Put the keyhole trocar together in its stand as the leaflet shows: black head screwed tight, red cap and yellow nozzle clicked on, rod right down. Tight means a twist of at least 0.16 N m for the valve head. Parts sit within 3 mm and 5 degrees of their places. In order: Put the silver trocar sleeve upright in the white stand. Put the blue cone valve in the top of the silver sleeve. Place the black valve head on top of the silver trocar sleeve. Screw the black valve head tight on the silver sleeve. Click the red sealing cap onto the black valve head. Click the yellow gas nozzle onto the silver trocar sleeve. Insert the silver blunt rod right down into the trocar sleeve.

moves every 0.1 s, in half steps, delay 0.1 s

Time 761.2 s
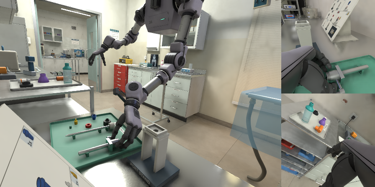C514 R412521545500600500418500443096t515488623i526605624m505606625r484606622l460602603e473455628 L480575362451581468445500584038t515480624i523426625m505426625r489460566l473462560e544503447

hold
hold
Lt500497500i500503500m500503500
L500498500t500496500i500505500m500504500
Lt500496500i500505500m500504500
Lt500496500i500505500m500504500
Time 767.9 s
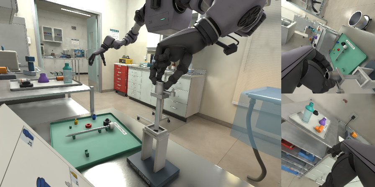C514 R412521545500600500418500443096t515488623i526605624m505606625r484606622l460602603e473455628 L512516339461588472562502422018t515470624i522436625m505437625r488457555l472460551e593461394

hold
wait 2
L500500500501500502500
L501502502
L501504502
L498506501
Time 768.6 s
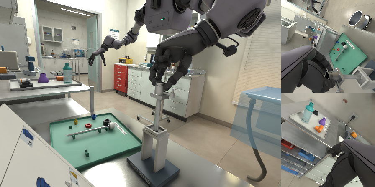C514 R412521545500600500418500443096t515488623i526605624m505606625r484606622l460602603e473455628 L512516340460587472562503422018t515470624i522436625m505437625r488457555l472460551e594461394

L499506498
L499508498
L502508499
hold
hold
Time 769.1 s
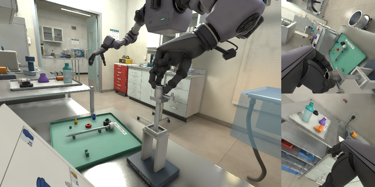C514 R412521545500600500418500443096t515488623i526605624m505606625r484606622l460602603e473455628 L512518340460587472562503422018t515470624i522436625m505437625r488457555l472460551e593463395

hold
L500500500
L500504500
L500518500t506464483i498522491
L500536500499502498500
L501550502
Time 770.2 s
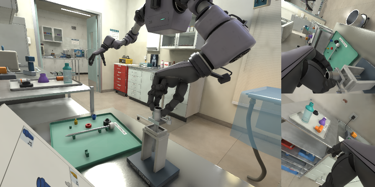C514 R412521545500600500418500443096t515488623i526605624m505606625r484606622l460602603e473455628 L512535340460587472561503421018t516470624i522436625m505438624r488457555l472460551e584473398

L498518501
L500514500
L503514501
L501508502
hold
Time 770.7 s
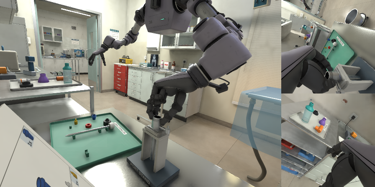C514 R412521545500600500418500443096t515488623i526605624m505606625r484606622l460602603e473455628 L512540340460587472561502421018t516470624i522437625m505438624r488457555l472460551e581475400

L503502501
hold
hold
Lt502480494i499511497m500508497
Lt501500500i500501500m500501500
Lt500501500i500499500m500499500
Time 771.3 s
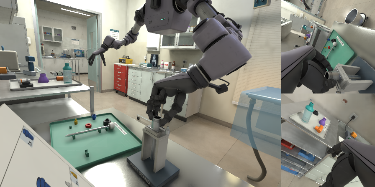C514 R412521545500600500418500443096t515488623i526605624m505606625r484606622l460602603e473455628 L512541340460587472561502421019t515471624i522436626m505437625r488457555l472460551e581475400

L500502500
Lt500500499i500499500
Lm500500499
Lt501504500i500495500m500496500r500500501
Lt500508500i501491499m500490500r500502505l500501504
Li501493499m500489500r500503506l500501505
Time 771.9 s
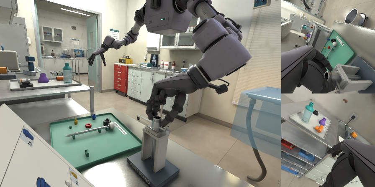C514 R412521545500600500418500443096t515488623i526605624m505606625r484606622l460602603e473455628 L512541340461588472561502421028t516475624i522432626m505433625r488457556l472460551e581475400

L500500500t499504501i500497500m500495501r500502507l500501505
Lt500500501m500500501r500501505l500501504
Lr500500504l500501504
L500494500
L499482498
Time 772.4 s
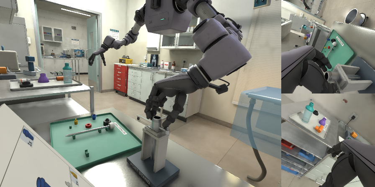C514 R412521545500600500418500443096t515488623i526605624m505606625r484606622l460602603e473455628 L512541340461588472561502421038t515480625i523427625m505426626r489460565l473462559e581475400

L500466500
L503452501
L505448502
L506454504
L504470505
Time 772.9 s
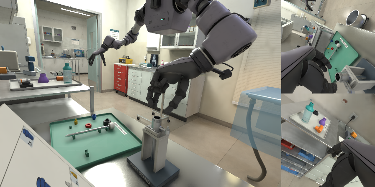C514 R412521545500600500418500443096t515488623i526605624m505606625r484606622l460602603e473455628 L513530340461588472561502421038t515480625i523427625m505426626r489460566l473462559e587471398

L503486503
L500496500
hold
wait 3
L502502499
hold
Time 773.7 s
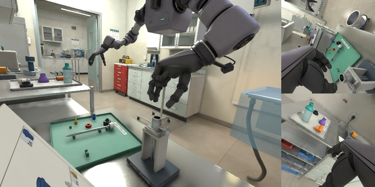C514 R412521545500600500418500443096t515488623i526605624m505606625r484606622l460602603e473455628 L513527340461588472561502421038t515480625i523427625m505426626r489460566l473462559e590468397

hold
hold
L483510517501498497500t500499500m500501500
L465520538505498496500t500492499i500504500m500504499
L442530562508498493500t500498500i500502500m500502500
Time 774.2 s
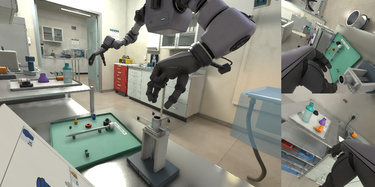C514 R412521545500600500418500443096t515488623i526605624m505606625r484606622l460602603e473455628 L511529343462588472562502422037t515479625i523427625m505427626r489460566l473462559e590469398

L424536577509498488500t500495499i500502499m500503499
L416538584508496486500t500502500i500501500m500501500
L414540585510496486500
L416540584512496485500
L413540587513496484500t500501500
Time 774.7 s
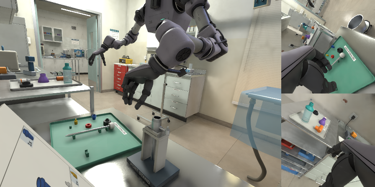C514 R412521545500600500418500443096t515488623i526605624m505606625r484606622l460602603e473456628 L489540366474595481565502424032t515477624i523430625m505430625r489460566l473462559e570489413

L415538587513496483500
L416540586513496483500
L418540583512496485500
L420542585512496485500
L418538585512496485500
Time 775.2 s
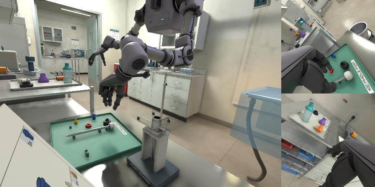C514 R412521545500600500418500443096t515488623i526605624m505606625r484606622l460602603e473456628 L469550388488599491568501426032t515477624i523430625m505430625r489460566l473462559e548497427

L419534581510496486500
L425532574509496488500
L435532566507498491500
L446528552504498494500
L464518535503498497500
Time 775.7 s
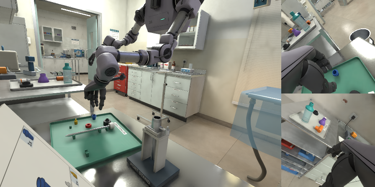C514 R412521545500600500418500443096t515488623i526605624m505606625r484606622l460602603e473456628 L449560408499600500570500428032t515477624i523430625m505430625r489460566l473462559e524494439

L483510517
hold
hold
hold
L498520505
L495540508
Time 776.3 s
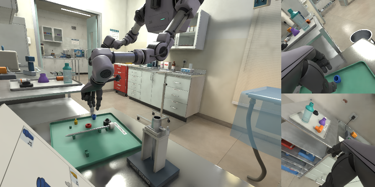C514 R412521545500600500418500443096t515488623i526605624m505606625r484606622l460602603e473455628 L446562411500600500570500429032t515477624i523430625m505430625r489460566l473462559e519491441

L494544507
L496538499498500501500
L499530498
L500518500
L500508500
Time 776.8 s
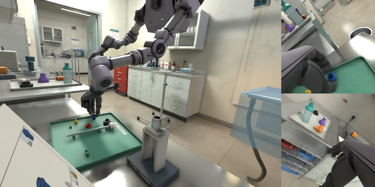C514 R412521545500600500418500443096t515488623i526605624m505606625r484606622l460602603e473455628 L445572413500600500570500429032t515477624i523430625m505430625r489460566l473462559e514488438

hold
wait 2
Lt500499500i500502500m500501500
L498500501t500495500i500505500m500505500
L498502501i500505500
Lt500496500i499505500m500505500
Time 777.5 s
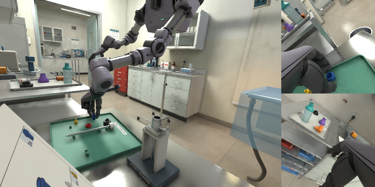C514 R412521545500600500418500443096t515488623i526605624m505606625r484606622l460602603e473455628 L445573412500600500570500429028t515475624i522432625m505432625r489460566l473462559e514487438

Lt500496500i499505500m500505500
L501500502t500496500i499505500m500505500
Lt500496500i499506500m500505500
Lt500501500i500501500m500505500
Lt500497499i500502499m500501499
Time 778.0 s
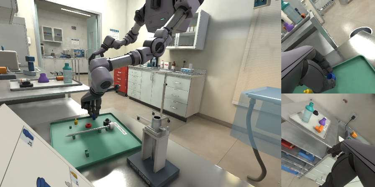C514 R412521545500600500418500443096t515488623i526605624m505606625r484606622l460602603e473455628 L444573413500600500570500429016t515470625i522439626m505439626r489460566l473462559e514487438

Lt500495499i500502499r500500498l500500498
Lt500493499i500503499m500501499r500500497
Lr500500497l500500497
Lt501495499r500500497
Lr500499498l500499498
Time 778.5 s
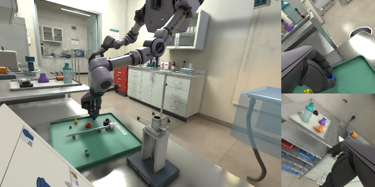C514 R412521545500600500418500443096t515488623i526605624m505606625r484606622l460602603e473455628 L445573413500600500570500429014t515469624i522440625m505439625r489460563l473462557e514487438

hold
L500500500
L500494500
L501486502
L499476503
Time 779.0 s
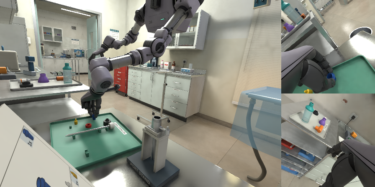C514 R412521545500600500418500443096t515488623i526605624m505606625r484606622l460602603e473455628 L445572413500600500570500429013t515469624i522440625m505440625r488459561l473461555e515488439

L498468501
L500464500
L500464500
L501478502
hold
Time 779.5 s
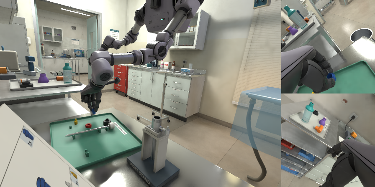C514 R412521545500600500418500443096t515488623i526605624m505606625r484606622l460602603e473455628 L445564413500600500570500429013t515469624i522440625m505440625r488459561l473461555e518491442

hold
hold
L516490479500498500500
L535478457500494500500
L561466433500488500500
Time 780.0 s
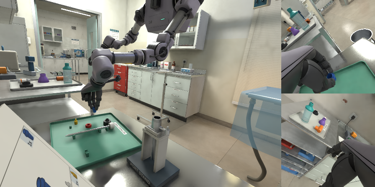C514 R412521545500600500418500443096t515488623i526605624m505606625r484606622l460602603e473455628 L448561409500600500572500430013t515469624i522440625m505440625r488459561l473461555e522493440

L575456419500484500500
L582450410501480502500
L579448407501478502500
L580448409500478500500
L580448411500476500500
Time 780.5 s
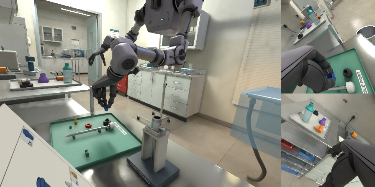C514 R412521545500600500418500443096t515488623i526605624m505606625r484606622l460602603e473455628 L467549388499600499582500443013t515469624i522440625m505440625r488459561l473461555e539496430

L579448414498474501500
L581448413498474501500
L577450412501476502500
L573450409501476502500
L575454409498478501500
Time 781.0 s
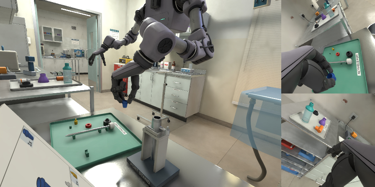C514 R412521545500600500418500443096t515488623i526605624m505606625r484606622l460602603e473455628 L488535364499600498593501463013t515468624i522441625m505440625r488459561l473461555e564490413

L580462411498478501500
L577476419498482501500
L568488428498486501500
L549502448500490500500
L536510465500494500500
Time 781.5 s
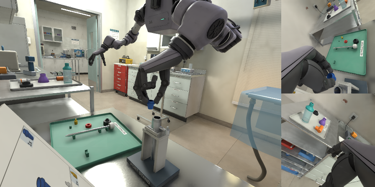C514 R412521545500600500418500443096t515488623i526605624m505606625r484606622l460602603e473455628 L508528342499600497598501479013t515468624i522441625m505440625r488459561l473461555e581476400

L517508483
hold
L500502500
L500502500500498500500
L500500500
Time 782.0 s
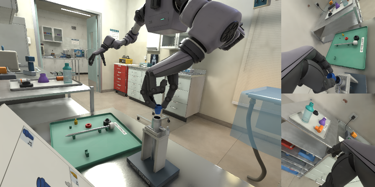C514 R412521545500600500418500443096t515488623i526605624m505606625r484606622l460602603e473455628 L511529339499600497598501481013t515468624i522441625m505440625r488459561l473461555e582474399

hold
L500502500
L501510502499500503500
L503516503498500505500
L503518503
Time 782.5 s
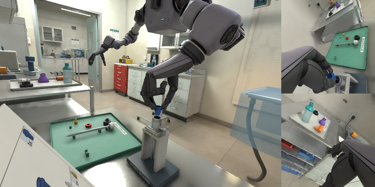C514 R412521545500600500418500443096t515488623i526605624m505606625r484606622l460602603e473455628 L511530339497600496598502482013t515468624i522441625m505440625r488459561l473461555e582474399

L500516500
L497516499
L500516500t499496499m500503499
L500514500
L500510500
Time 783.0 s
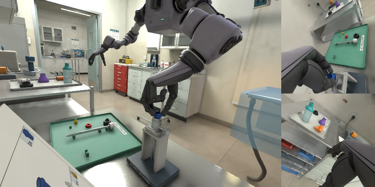C514 R412521545500600500418500443096t515488623i526605624m505606625r484606622l460602603e473455628 L511535340496600496598503482013t514468624i522441625m505440625r488459561l473461555e581476400

hold
hold
hold
L500500500t501498500i500501500m500502500
Lt500499500i500501500m500501500
Lt500501500i500499500m500499500
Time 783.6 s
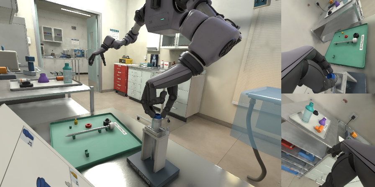C514 R412521545500600500418500443096t515488623i526605624m505606625r484606622l460602603e473455628 L511536340496600496598503482013t514469624i522441625m505440625r488459561l473461555e581476401

hold
Lt500501500i500498500m500498500
Lt500501500i500498500m500498500
Lt500504500i501494500m500495500r500500501l500500501
Lt500507500i501492500m500493500r500501503l500501502
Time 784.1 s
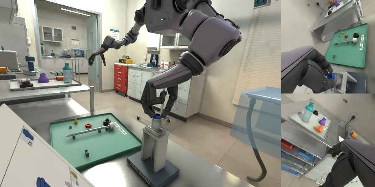C514 R412521545500600500418500443096t515488623i526605624m505606625r484606622l460602603e473455628 L511536340496600496598503482017t514470625i522439625m505438626r488459561l473461555e581476401

Lt501505500r500501504l500501503
Ll500501503
Lr500500502
hold
L500496500
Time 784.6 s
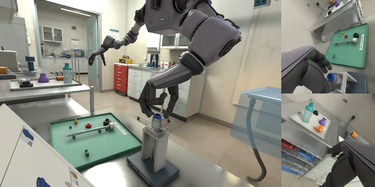C514 R412521545500600500418500443096t515488623i526605624m505606625r484606622l460602603e473455628 L511536340496600496598503482030t515476625i522431625m505431626r489460566l473462559e581476401

L500484500
L500472500
L500464500
L500468500
L500482500
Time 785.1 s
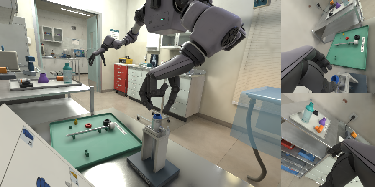C514 R412521545500600500418500443096t515488623i526605624m505606625r484606622l460602603e473455628 L511529339496600495598503482030t515476625i522431625m505431626r489460566l473462559e584473399

hold
hold
hold
L485502518t500502500i500497500m500497500
L468506541502500499500t500506500i501494500m500494500
L453518568t500508500i501492500m500492500
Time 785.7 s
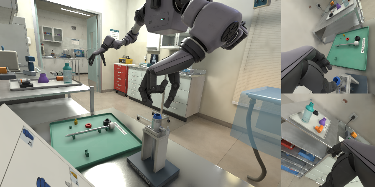C514 R412521545500600500418500443096t515488623i526605624m505606625r484606622l460602603e473455628 L510528341496600495598503482031t515476625i523430625m505430626r489460566l473462559e584474399

L441530588502498499500
L434542594502496499500
L435546590502496499500
L435550585501496497500
L437556583501496497500
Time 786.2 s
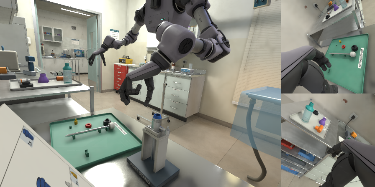C514 R412521545500600500418500443096t515488623i526605624m505606625r484606622l460602603e473456628 L493538365497600497599502484047t515484625i523422625m505422626r489460566l473462559e575492418

L435562585502496499500
L439564584502496499500
L443564583501496497500
L444562580501496497500
L445556578502498499500
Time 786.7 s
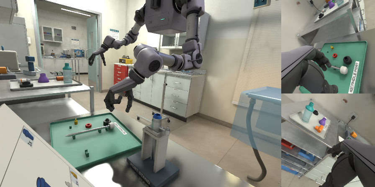C514 R412521545500600500418500443096t515488623i526605624m505606625r484606622l460602603e473456628 L478553385499600499599501488047t515484625i523422625m505422626r489460566l473462559e560501436

L451546569502498499500
L462532552
L474520535
L488510515
hold
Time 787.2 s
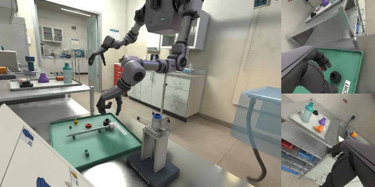C514 R412521545500600500418500443096t515488623i526605624m505606625r484606622l460602603e473456628 L466565402500600501599500490047t515484625i523422625m505422626r489460566l473462559e548504451

L500498500
hold
L498504501
L492520495
L483536489
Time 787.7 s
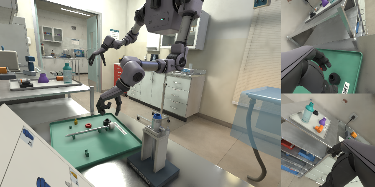C514 R412521545500600500418500443096t515488623i526605624m505606625r484606622l460602603e473455628 L466565402500600500599500490047t515484625i523422625m505422626r489460566l473462559e547504451

L486540492
L495538498
L500530500
L499518498
L497508499
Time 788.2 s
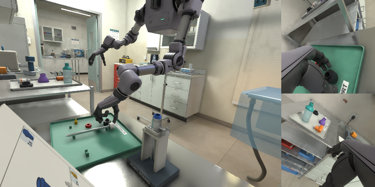C514 R412521545500600500418500443096t515488623i526605624m505606625r484606622l460602603e473455628 L464575401500600501599500490047t515484625i523422625m505422626r489460566l473462559e543502448

hold
hold
hold
L502502499t500495500i500504500m500504500
Lt500494500i500505500m500506500
Lt500494500i500505500m500506500
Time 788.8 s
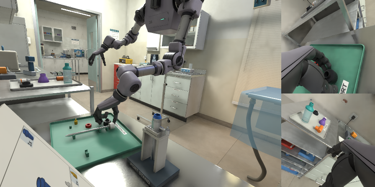C514 R412521545500600500418500443096t515488623i526605624m505606625r484606622l460602603e473455628 L463576401500600500599500490045t515483625i523423625m505423626r489460566l473462559e542502448

Lt500495500i499505500m500506500
Lt500496500i500505500m500506500
Lt500496500i499505500m500506500
Lt500501500i499506500m500501500
Lt500492498i500504499m500504498
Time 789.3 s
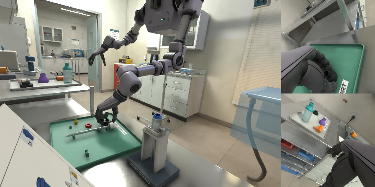C514 R412521545500600500418500443096t515488623i526605624m505606625r484606622l460602603e473455628 L463576401500600500599500490030t515477625i522431626m505432626r489460566l473462559e542502448

Lt502475493i499510497m500511495r500500498l500500498
Lt504461485i499516494m500517492r500500497
Lt505460483i498519494m500519492r500500497l500500497
Lt505461483i498521493m500520492r500500497
Lr500500497l500500498
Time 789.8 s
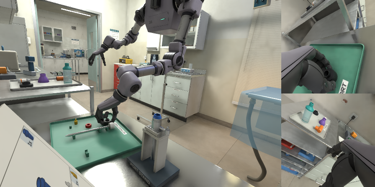C514 R412521545500600500418500443096t515488623i526605624m505606625r484606622l460602603e473455628 L463576401500600500599500490026t514474624i522432625m505434625r489460563l473462557e542502448

L501498502m500520491r500500497l500500498
L501492502r500499497l500500498
L500486500
L502476499r500499498l500499498
L502468499
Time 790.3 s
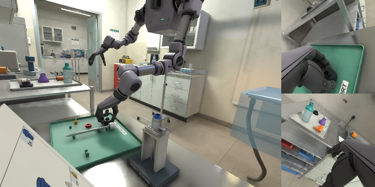C514 R412521545500600500418500443096t515488623i526605624m505606625r484606622l460602603e473455628 L463574401500600500599500490026t514474624i522432625m505434625r488459558l473462554e543502448

L502464499r500499498
L497466499l500499499
L497478499
hold
hold
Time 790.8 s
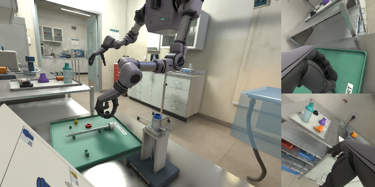C514 R412521545500600500418500443096t515488623i526605624m505606625r484606622l460602603e473455628 L463566401500600500599500490026t514474624i522432625m505434625r488458556l472461552e545503450

hold
L513490483500486500500
L527478463500468500500
L543466444500448500500
L551456435500432500500
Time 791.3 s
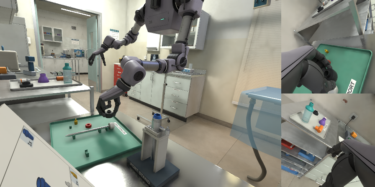C514 R412521545500600500418500443096t515488623i526605624m505606625r484606622l460602603e473455628 L469562393500600501599500512026t514474624i522432625m505434625r488458556l472461551e550504449

L551452435500424500500
L547450436498418501500
L544454441497418499500
L547456442499416498500
L545458443499416498500
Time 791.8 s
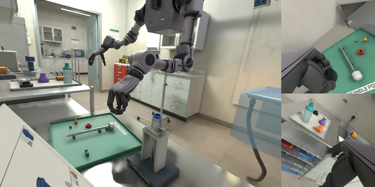C514 R412521545500600500418500443096t515488623i526605624m505606625r484606622l460602603e473455628 L482549377499600501564500576026t514474624i522432625m505434625r488458556l472461551e557505450

L543458442497416499500
L543460442497418499500
L546458440499416498500
L546458440501416497500t506461483r500499500l500499499
L544462439501418496500
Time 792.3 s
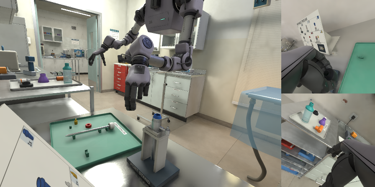C514 R412521545500600500418500443096t515488623i526605624m505606625r484606622l460602603e473455628 L493539363499600500500500600026t514474624i522432625m505434625r488458556l472461551e553503445

L546462434499416496500
L550462433499420498500
L551466430499426498500
L547478436501438497500
L538496452501456497500
